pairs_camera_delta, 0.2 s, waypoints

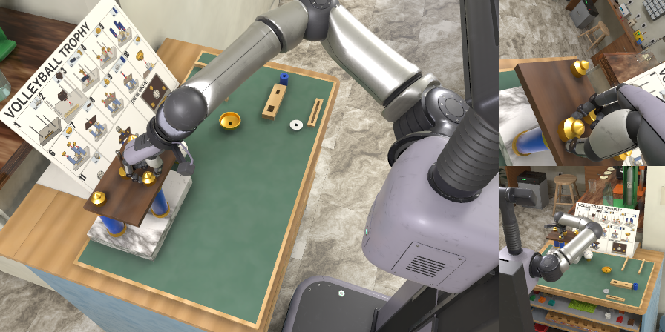R -199 20 820, 1 56 83, -100 4 -2, 8, tips 5 25 105, 18 54 105, 5 37 59, -8 34 52. Base. Camera 866, -1 -56 -83

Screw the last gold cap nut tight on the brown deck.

position x=+0 y=+0 z=+0 rotation rx=+0.1 ry=+0.1 rz=+0.1 grip=-8 thumb thumb_x=+9 thumb_y=+7 thumb_z=-3 index index_x=-4 index_y=-6 index_z=-3 middle middle_x=+0 middle_y=+0 middle_z=+0 ring ring_x=+0 ring_y=+0 ring_z=+0 | base forward=+0 left=+0 turn_left=+0.0
